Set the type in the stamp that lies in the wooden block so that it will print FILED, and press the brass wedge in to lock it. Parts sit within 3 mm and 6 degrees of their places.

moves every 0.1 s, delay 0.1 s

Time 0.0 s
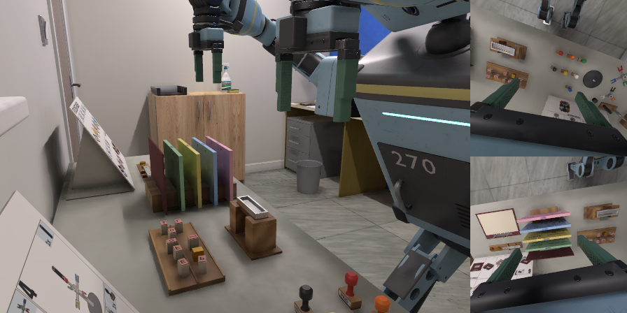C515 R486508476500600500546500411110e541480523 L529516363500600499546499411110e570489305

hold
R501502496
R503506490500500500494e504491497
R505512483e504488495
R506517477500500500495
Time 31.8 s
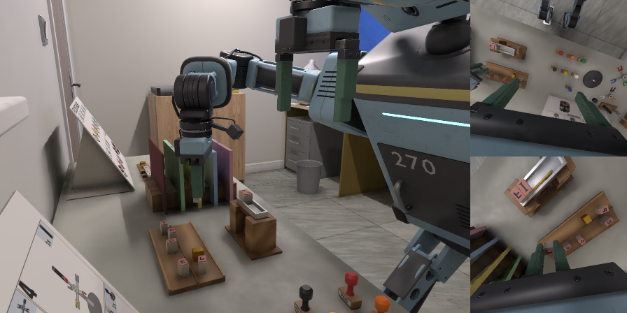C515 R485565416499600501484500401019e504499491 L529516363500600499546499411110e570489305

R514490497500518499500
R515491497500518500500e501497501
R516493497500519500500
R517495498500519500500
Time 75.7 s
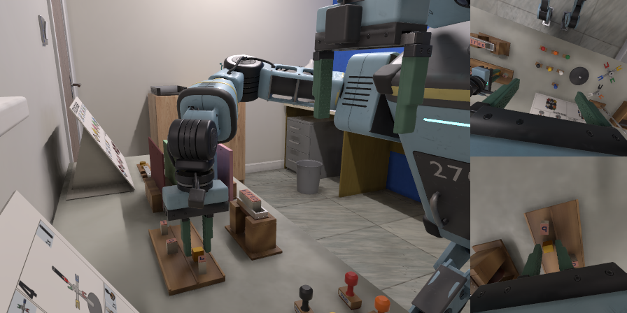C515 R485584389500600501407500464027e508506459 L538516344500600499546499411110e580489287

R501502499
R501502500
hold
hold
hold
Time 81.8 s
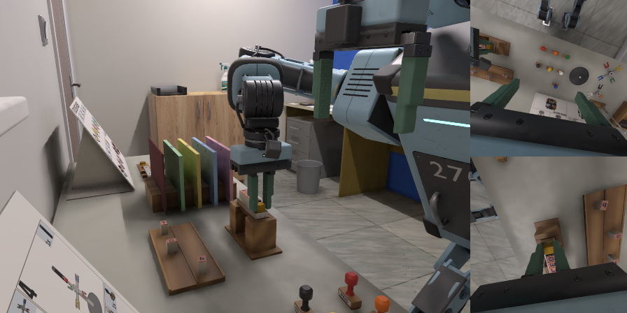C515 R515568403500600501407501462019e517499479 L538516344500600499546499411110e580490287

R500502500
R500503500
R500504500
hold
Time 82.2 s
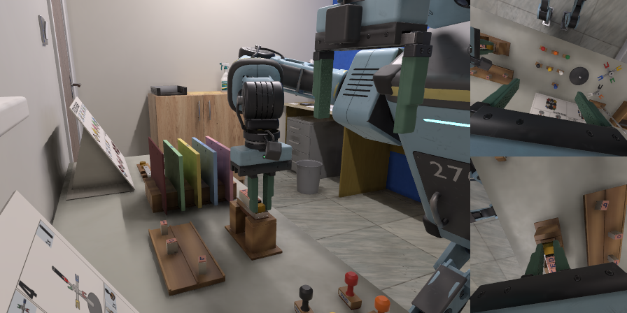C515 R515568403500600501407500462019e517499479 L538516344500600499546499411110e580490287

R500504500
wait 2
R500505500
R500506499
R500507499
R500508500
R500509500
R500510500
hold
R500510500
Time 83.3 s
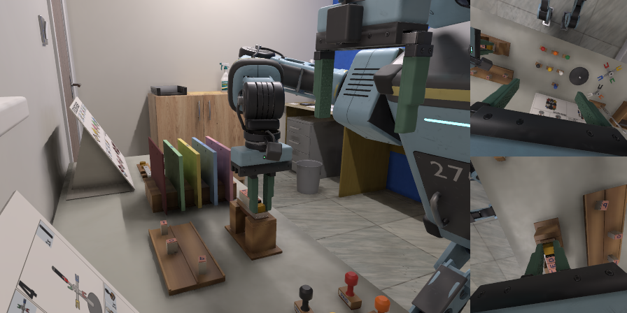C515 R515569403500600501407500462020e517499478 L539516344500600499546499411110e580490287

hold
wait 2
R500506500
R500504500
R500502500
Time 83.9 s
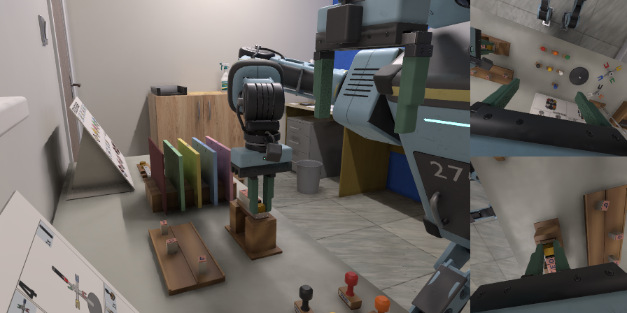C515 R515569403500600501407500462019e517499478 L538516344500600499546499411110e580490287

R500500500
R500499500
R500498500
R500497500
R500497500
hold
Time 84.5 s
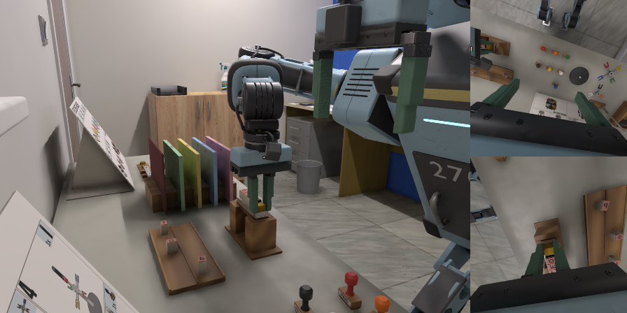C515 R515568403501600501407501462019e517499479 L538516344500600499546499411110e580490287

hold
R500499500
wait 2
R499500500
R499502500
R500503500
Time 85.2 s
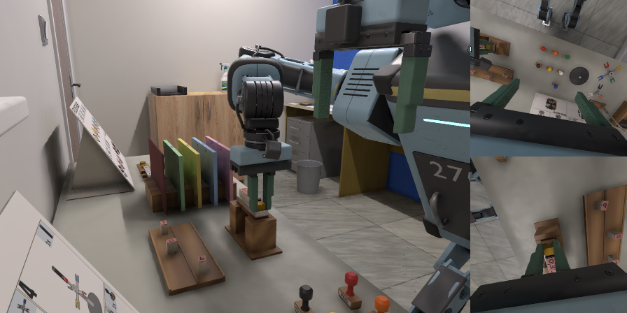C515 R515568403500600501407501462019e517499479 L538516344500600499546499411110e580490287

R500503500
R500502500
R499502500
hold
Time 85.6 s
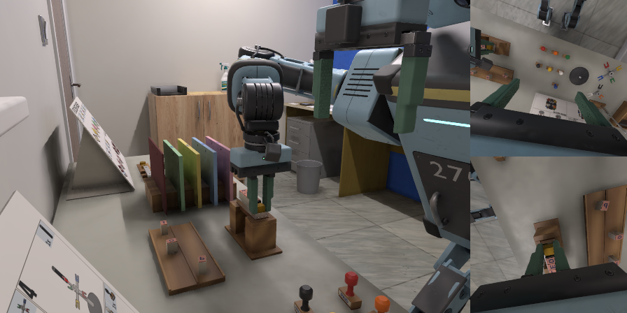C515 R515569403500600501407501462019e517499478 L538516344500600499546499411110e580490287

hold
R499502500500500500515
R500501500500500500513
hold
hold
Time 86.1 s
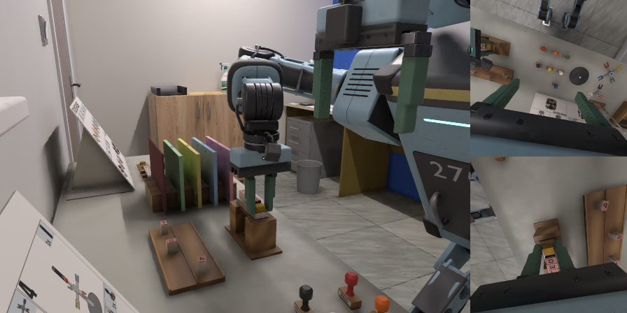C515 R515569403500600501407501462032e517499478 L538516344500600499546499411110e580490287

hold
hold
R500495500500500500503
R500489500500500500508e501500503
R500483500
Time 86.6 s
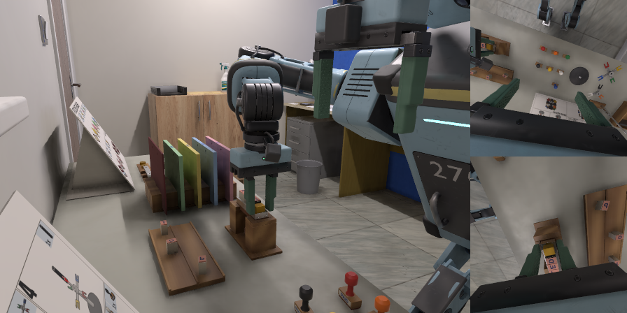C515 R515568403500600501407501462040e517499479 L538516344500600499546499411110e580489287

R499478500500500500509
R498475505
R496474512500500500507
R495477519
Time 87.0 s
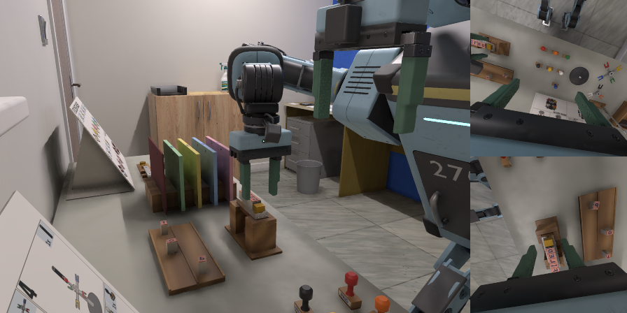C515 R515558404500600501407500462055e520496482 L538516344500600499546499411110e580489286

R495480524500500500508
R494483527
R493485527500500500508
R492486527
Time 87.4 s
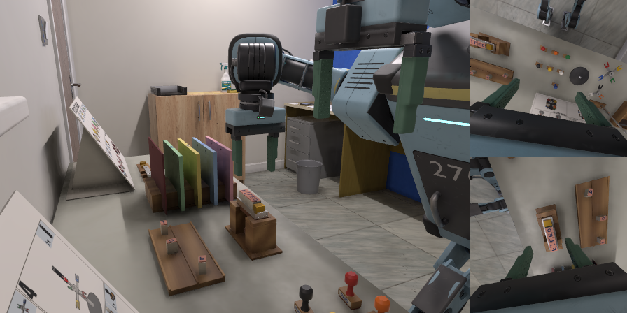C515 R512550414500600500407500462071e527498492 L538516344500600499546499411110e580489286

R492486526501500500505e513511519
R492488523
R494490518
R496492512
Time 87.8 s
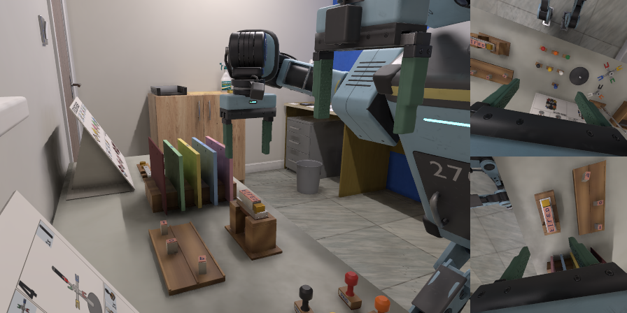C515 R509544425500600500408500462077e532501499 L538516344500600499546499411110e580490286

R497495507
R498497504
R499498503500500500503
hold
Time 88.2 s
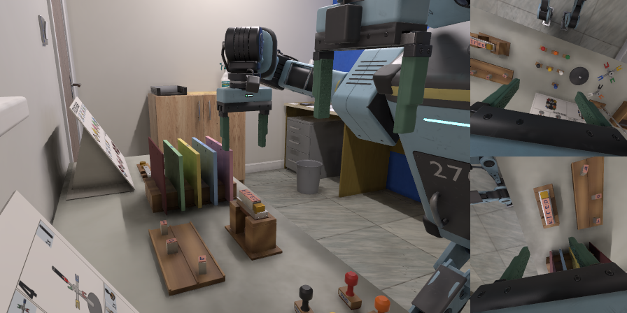C515 R508542428500600501408500462077e533502500 L538516344500600499546499411110e580490286

R500499501
hold
hold
hold
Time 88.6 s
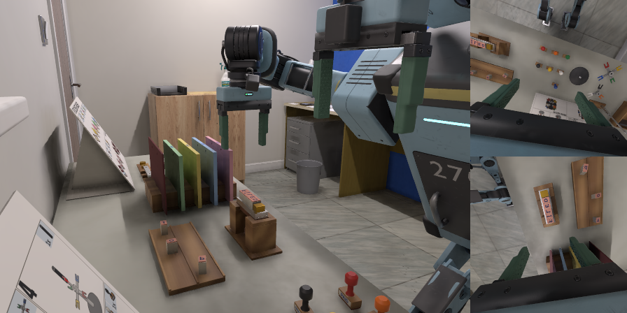C515 R508542428500600501408500462080e533502500 L538516344500600499546499411110e580490287

hold
hold
hold
hold
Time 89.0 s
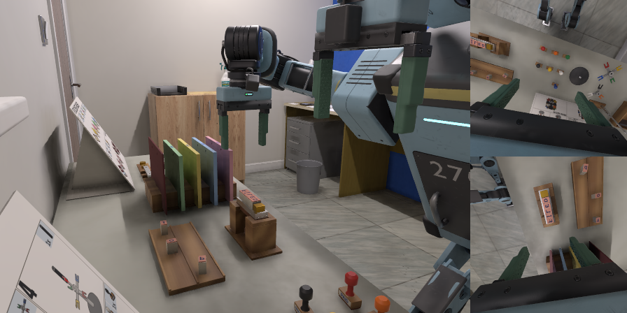C515 R508542428500600501408500462080e533502500 L538516344500600499546499411110e580490287

hold
hold
hold
hold
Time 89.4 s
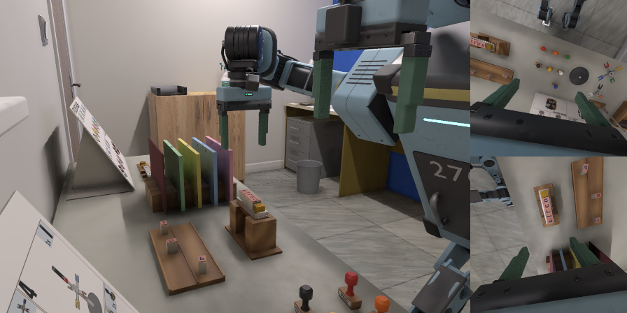C515 R508542428500600501408500462080e533502500 L538516344500600499546499411110e580490287

done
